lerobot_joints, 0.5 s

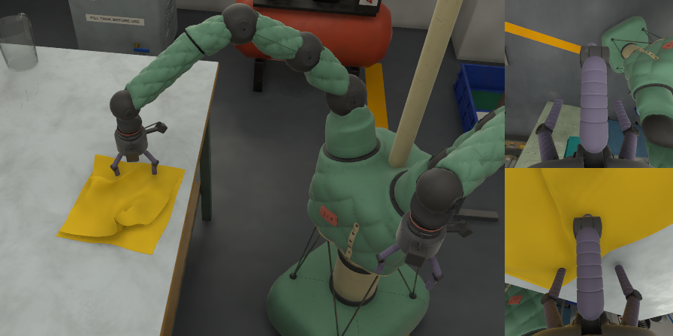R joints 23 33 8 76 -25 58 -41, 560 -454 822, -2 -3 -100, 50 -87 2, 102. L joints 3 -2 -9 119 -21 72 4, 369 302 1045, 0 0 -100, 0 -100 0, 102. Torso joints 96. Camera 1048 569 2027, -46 -50 -73, -77 64 4
{"right_j1.pos": 23.1, "right_j2.pos": 33.5, "right_j3.pos": 7.7, "right_j4.pos": 75.9, "right_j5.pos": -24.6, "right_j6.pos": 57.6, "right_j7.pos": -40.6, "right_grip.pos": 100, "left_j1.pos": 2.7, "left_j2.pos": -1.7, "left_j3.pos": -9.3, "left_j4.pos": 118.8, "left_j5.pos": -21.1, "left_j6.pos": 72.3, "left_j7.pos": 3.8, "left_grip.pos": 100, "t1.pos": 95.9}

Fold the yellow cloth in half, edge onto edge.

{"right_j1.pos": 22.9, "right_j2.pos": 33.3, "right_j3.pos": 7.8, "right_j4.pos": 77.1, "right_j5.pos": -26.4, "right_j6.pos": 55.4, "right_j7.pos": -64.5, "right_grip.pos": 100, "left_j1.pos": 2.7, "left_j2.pos": -1.6, "left_j3.pos": -9.3, "left_j4.pos": 118.8, "left_j5.pos": -21.1, "left_j6.pos": 72.3, "left_j7.pos": 3.8, "left_grip.pos": 100, "t1.pos": 95.8}
